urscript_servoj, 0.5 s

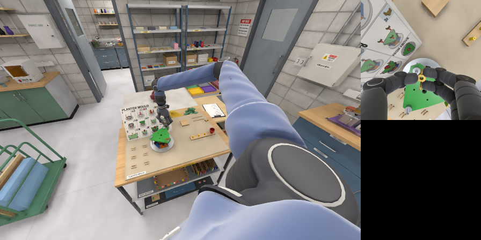R joints 95 52 -114 89 -72 2 -68, 787 -472 1030, -3 -3 -100, -97 -26 4, 7, tips 0 -17 159, 15 12 159, -15 12 160. Torso joints 915. Base. Camera 122 -64 1740, 57 -50 -65, -66 -75 0
servoj([1.6531, 0.9095, -1.9841, 1.5548, -1.2632, 0.0425, -1.1902])
rq_move(244)
set_thumb([0.000, -0.017, 0.159])
set_index([0.015, 0.012, 0.159])
set_middle([-0.015, 0.012, 0.160])
set_torso([0.915])
set_base([0.000, 0.000, 0.0000])

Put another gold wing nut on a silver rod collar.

servoj([1.6389, 0.8892, -1.9846, 1.5487, -1.2501, 0.0403, -1.1735])
rq_move(255)
set_thumb([0.000, -0.013, 0.156])
set_index([0.015, 0.009, 0.157])
set_middle([-0.015, 0.009, 0.158])
set_torso([0.913])
